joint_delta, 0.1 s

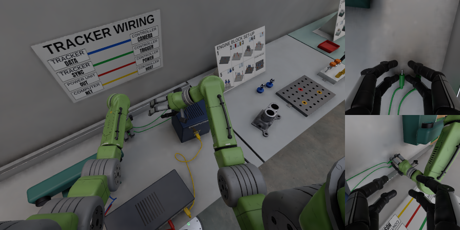R joints -3 -20 80 45 84 -108 -58, 531 12 1098, 15 76 -63, -26 64 72, 59, tips 18 -38 147, 18 38 147, -18 21 147, -18 -21 146. L joints -3 20 16 55 34 -116 -108, 561 193 868, -5 9 -99, 86 51 0, 20, tips 18 18 146, 18 -18 146, -18 -14 147, -18 15 147. Torso joints 834. Base. Head -6 55. Camera 105 -8 1670, 57 -6 -82, -11 -99 0

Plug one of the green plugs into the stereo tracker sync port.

R500500500500500500500501t500500500i500500500r500500500 L499501498498497503500499i500500500m500512493r500487493 B500500500 E500500
